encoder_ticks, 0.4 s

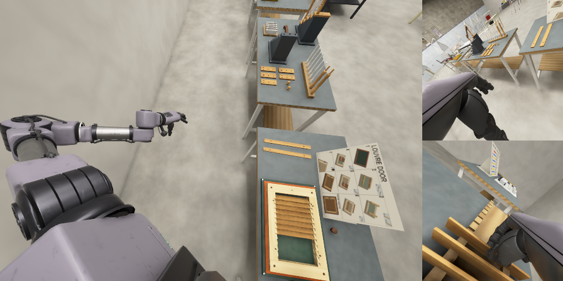R joints -21 30 69 7 -83 144, 99 -597 22, -5 -3 -100, -82 -57 6, 0, tips 15 40 124, 21 54 125, 5 54 126, -11 40 63, -27 38 57. L joints -44 71 122 14 -35 59, 361 438 260, 0 0 -100, -100 0 0, 96, tips 15 12 123, 26 -105 124, 5 -106 125, -16 -106 122, -40 -102 103. Torso joints 743. Base. Camera 204 40 954, 30 27 -92, 67 -74 0
1810,2386,2838,2130,1106,3688,0,15,40,124,21,54,125,5,54,126,-11,40,63,-27,38,57,1544,2855,3430,2212,1647,2718,96,15,12,123,26,-105,124,5,-106,125,-16,-106,122,-40,-102,103,743,0,0,2048

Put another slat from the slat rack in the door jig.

1709,2474,3038,2233,1015,3747,0,19,70,109,20,40,118,5,38,117,-11,40,59,-27,38,55,1545,2855,3431,2213,1647,2717,96,15,12,123,26,-105,124,5,-106,125,-16,-106,122,-40,-102,103,743,0,0,2048
